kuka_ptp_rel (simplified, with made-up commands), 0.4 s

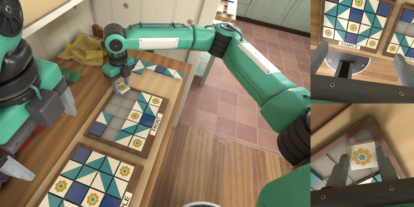R joints 88 63 -86 89 91 -94 54, 605 -448 905, -6 2 -100, -46 -89 1, 45. L joints 102 1 -67 71 95 -115 74, 577 -82 1154, 0 0 -100, 0 -100 0, 110. Torso joints 555. Base. Camera 399 15 1435, 8 -62 -78, -96 -25 9

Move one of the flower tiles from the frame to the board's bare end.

R: PTP_REL {A1 0.59, A2 4.65, A3 -0.85, A4 -3.13, A5 -0.47, A6 1.69, A7 28.42}
R: GRIP(41.3)
L: PTP_REL {A1 -0.07, A2 0.05, A3 -0.03, A4 0.04, A5 -0.03, A6 0.05, A7 -0.03}
